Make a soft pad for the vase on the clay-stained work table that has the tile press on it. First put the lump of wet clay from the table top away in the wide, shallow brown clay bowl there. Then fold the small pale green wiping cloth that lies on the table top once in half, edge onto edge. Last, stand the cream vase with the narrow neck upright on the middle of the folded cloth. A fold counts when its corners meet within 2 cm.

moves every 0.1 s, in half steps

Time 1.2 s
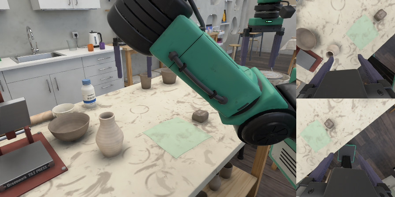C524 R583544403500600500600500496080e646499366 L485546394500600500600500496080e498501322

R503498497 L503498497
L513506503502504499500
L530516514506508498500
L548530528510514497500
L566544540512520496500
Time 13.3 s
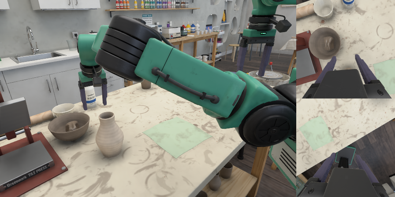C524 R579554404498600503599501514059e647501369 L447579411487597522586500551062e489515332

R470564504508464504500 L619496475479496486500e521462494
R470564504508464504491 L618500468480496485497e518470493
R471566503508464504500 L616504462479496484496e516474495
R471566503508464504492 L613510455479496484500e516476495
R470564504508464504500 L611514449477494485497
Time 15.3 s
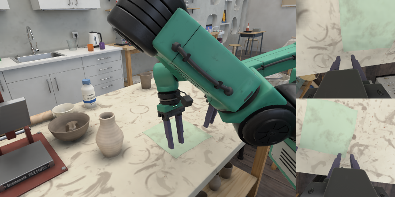C524 R551601409487598512570500572028e628524380 L517601378513597482580500560034e497502327

L500498497500500500497
hold
R503498495 L502498499501500502497
hold
R503496497 L503498497500500500500
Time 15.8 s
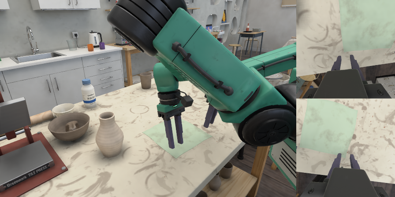C524 R551601408487598512570500572028e629524380 L517601378513598482580501560028e497502327

hold
hold
R500516497e492502499 L500514497
R500532497 L502532496
R500540497 L503542497
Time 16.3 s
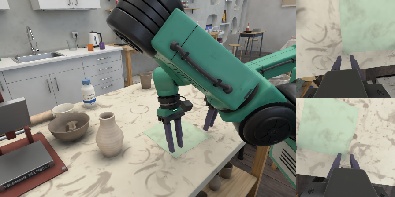C524 R551606408487598512570500572028e628525380 L517605377513597481580501560028e496503329

R500540497500500497500 L502540499502498499500
R502534496 L502532499
R503522497 L502522496
R502510496 L503510497
hold
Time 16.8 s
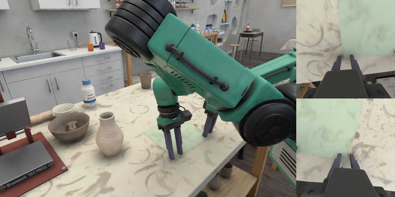C524 R551612408488599512570500572028e626529380 L517612377514597482580500560028e495505333

R503502497
hold
R502502499500500500493 L502500499500500500493
R500502497 L503500500
R499502496500500500486 L503500500500500500486
L503502500
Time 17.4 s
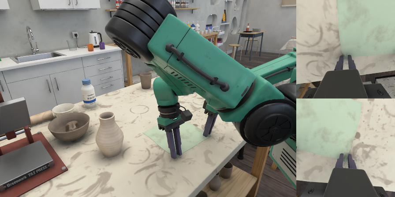C524 R550612408488599512570500572014e626529380 L517612378514597482580499560014e495506333

R502502496500500500493 L503502500498500501493
R501502494 L504502502
R502502499502500499495 L503502500498500501495
R502502499 L504502499
R503502500
